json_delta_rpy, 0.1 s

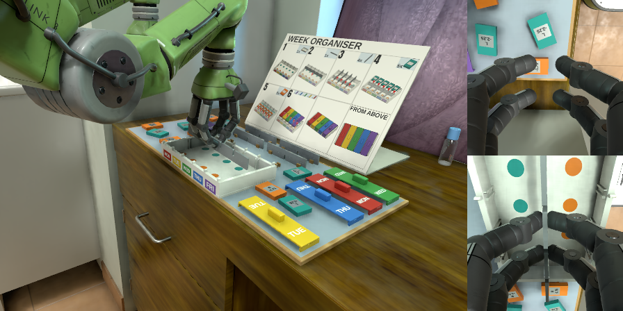R 445 -3 72, 1 9 -100, -100 0 -1, 0, tips 18 -6 145, 18 7 145, -18 7 146, -18 -6 146. L 422 254 141, 0 0 -100, -100 0 0, 16, tips 18 16 146, 18 -16 147, -18 -16 146, -18 16 147. Base. Camera 81 -541 309, 57 73 -39, 80 -60 4

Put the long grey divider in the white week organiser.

{"right": {"position": {"x": -0.2, "y": 0.6, "z": -1.2}}}
